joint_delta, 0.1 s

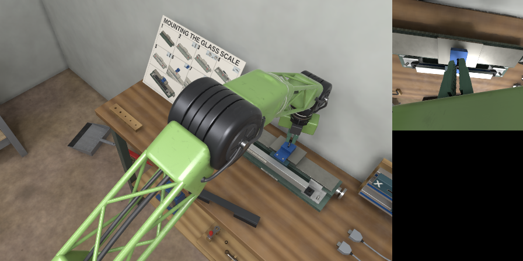R joints 17 61 62 0 57 -23, 1053 -300 981, 0 0 -100, 10 -99 0, 8. Torso joints 755. Base. Camera 334 -313 1851, 55 29 -78, 46 -89 0

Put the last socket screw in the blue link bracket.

R499504499500496501492 B500500500
